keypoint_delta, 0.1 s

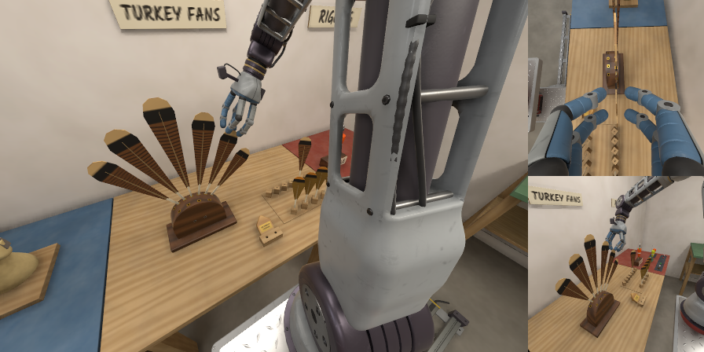R -95 232 492, -43 87 -25, -50 0 87, 25, tips 18 -20 147, 18 20 147, -18 20 147, -18 -20 147. Base. Camera 590, 0 65 76, 100 0 0

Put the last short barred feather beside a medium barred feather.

R510486505501500496497500504i500501500m500500500r500499500
